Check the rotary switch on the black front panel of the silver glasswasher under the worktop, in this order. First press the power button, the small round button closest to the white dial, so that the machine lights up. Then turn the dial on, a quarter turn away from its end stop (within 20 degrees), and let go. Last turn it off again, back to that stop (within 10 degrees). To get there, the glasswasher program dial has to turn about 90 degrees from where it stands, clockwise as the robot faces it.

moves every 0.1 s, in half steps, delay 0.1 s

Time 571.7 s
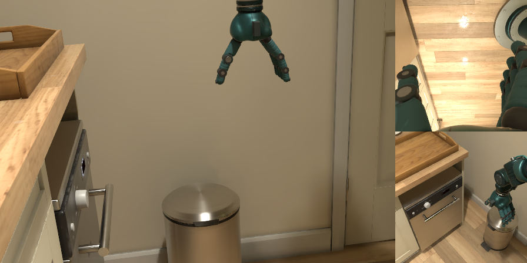C520 R530571540500600500599500513126t500424645i535574647m512574647r488574647l465574647

hold
Rt500507503i500496502m500496502r500496502l500496502
Rt500536510i500481507m500481507r500481507l500481507
Rt500570507i500458510m500458510r500458510l500458510
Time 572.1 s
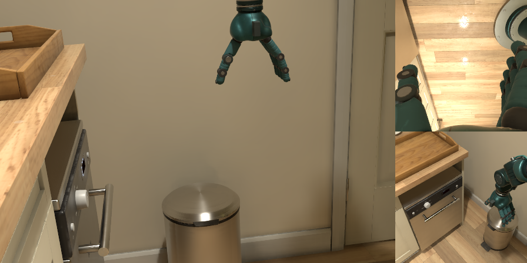C520 R530571540500600500599500513126t500424645i535574647m512574647r488574647l465574647

Rt500596490i500447507m500447507r500447507l500447507
Rt500590476i500453502m500453502r500453502l500453502
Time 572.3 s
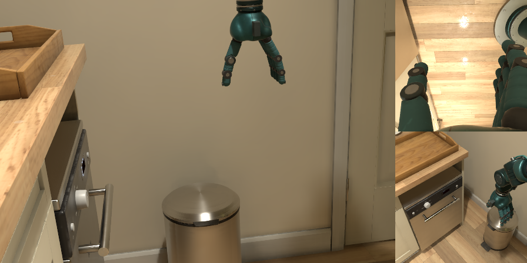C520 R530571540500600500599500513089t500449653i535556654m512556654r488556654l465556654

Ri500471499m500471499r500471499l500471499
Rt500532484i500491499m500491499r500491499l500491499
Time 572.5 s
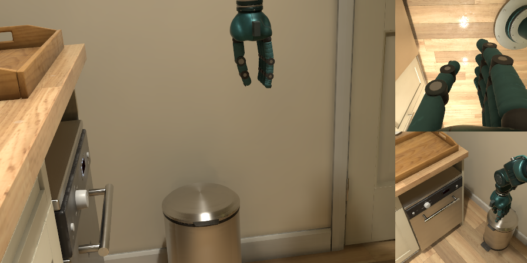C520 R530571540500600500599500513004t500501650i535523657m512523657r488523657l465523657

Rt500515492i500497499l500497499
Rt500509494i500491491m500485490r500485490l500491491
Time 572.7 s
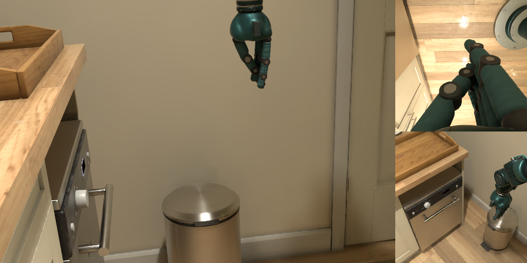C520 R530571540500600500599500513000t500516645i535512656m512521657r488521657l465512656

Rt500494500i500494475m500485473r500485473l500494475
Rt500486499i500502458m500487457r500487457l500502458
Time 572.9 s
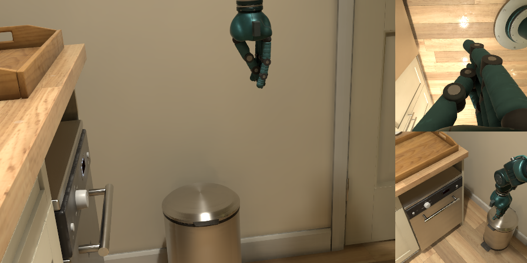C520 R530571540500600500599500513000t500517645i535511655m512521657r488521657l465511655

Rt500483500i500506466m500491460r500491460l500506466
Ri500508479m500492469r500492469l500508479
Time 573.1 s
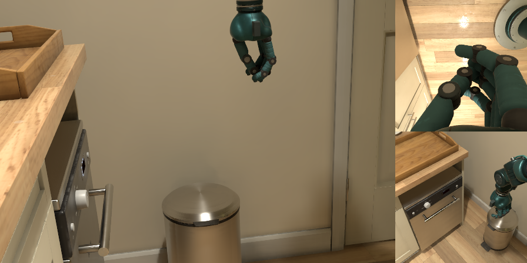C520 R530571540500600500599500513000t500520640i535501630m512517640r488517640l465501630

Rt500478510i500504492m500493478r500493478l500504492
Rt500478512i500504497m500493481r500493481l500504497
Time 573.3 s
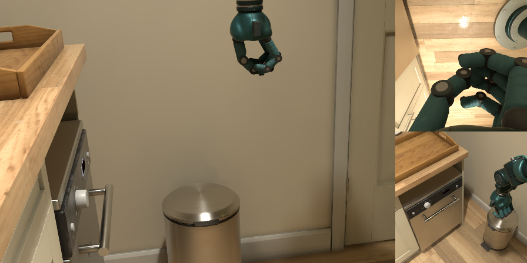C520 R530571540500600500599500513000t500523631i535506614m512520630r488520630l465506614

Rt500480513i500503499m500494484r500494484l500503499
Rt500479516m500497487r500497487
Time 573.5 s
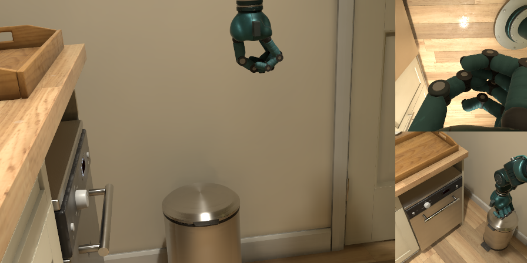C520 R530571540500600500599500513000t500524625i535509609m512521625r488521625l465509609

Rt500478517m500498488r500498488
Rm500496488r500496488
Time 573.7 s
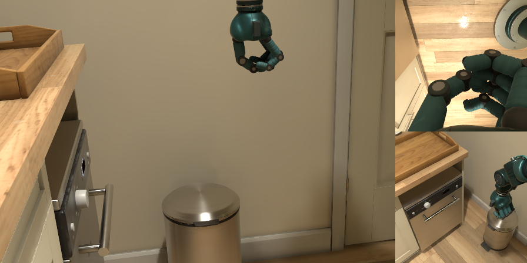C520 R530571540500600500599500513000t500523623i535511609m512521623r488521623l465511609

Rt500477518m500499489r500499489
Rt500476518m500497488r500497488
hold
R496502498500498500500t500475519
R488506497501494503500
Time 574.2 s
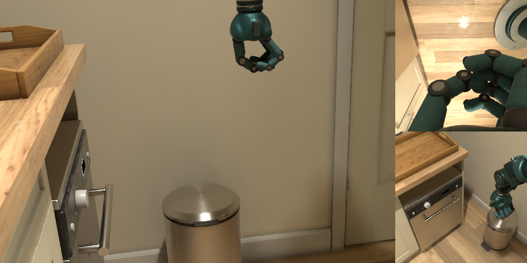C520 R530571540500600500599500513000t500524621i535511609m512522621r488522621l465511609

R480512495502488505500
R472516494503482508500
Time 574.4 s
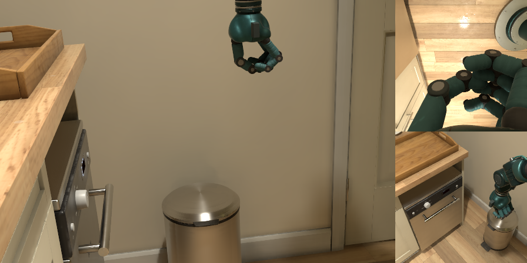C520 R529572540499600500599500515000t500523620i535511609m512522621r488522621l465511609

R465520491504478511500t500475520
R457524487508472512500
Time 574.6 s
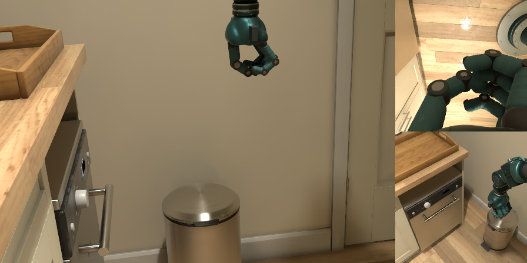C520 R526574539496600501597504523000t500523620i535511609m512522621r488522621l465511609

R450528484509468515500
R445532482510464516500
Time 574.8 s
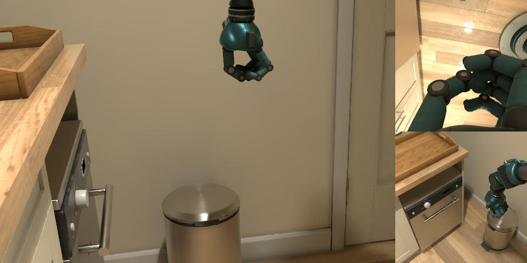C520 R522575538493600503595506530000t500523620i535511609m512522621r488522621l465511609

R439536479512458517500
R434538472514454517500
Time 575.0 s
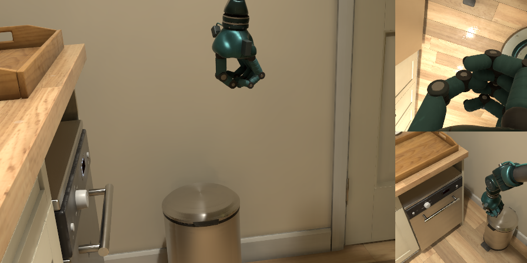C520 R515580536486599505589511545000t500523620i535511609m512522621r488522621l465511609

R430540470517452521500
R428540465519448522500
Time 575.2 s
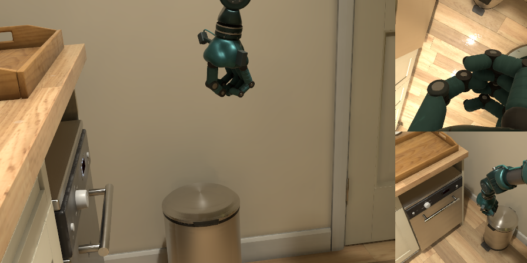C520 R510582534481598507582512556000t500523620i535511609m512522621r488522621l465511609

R426540464523444521500m500497488r500497488
R424542459527442523500
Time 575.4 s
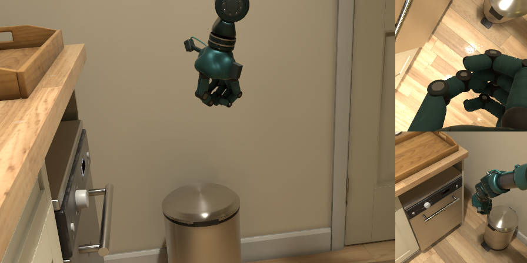C520 R500587530470595509566513574000t500523620i535511609m512522621r488522621l465511609

R423542452530440525500
R427540447533440524500
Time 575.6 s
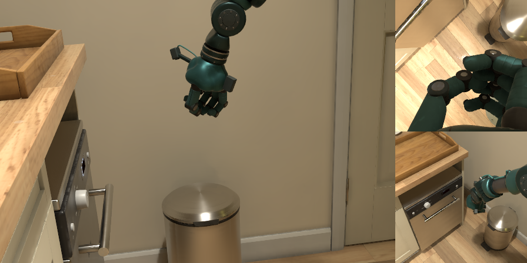C520 R492592526461591511548510587000t500523620i535511609m512522621r488522621l465511609

R429538444536438523500
R431540440539438524500
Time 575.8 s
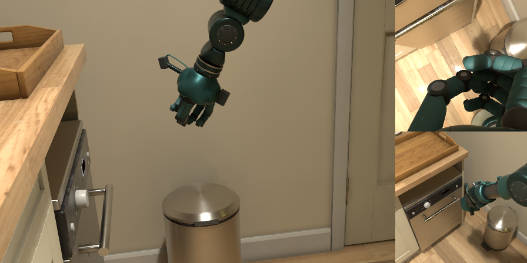C520 R487595522454588512533504594000t500523620i535511609m512522621r488522621l465511609

R437536436543438526500
R444534431546440525500
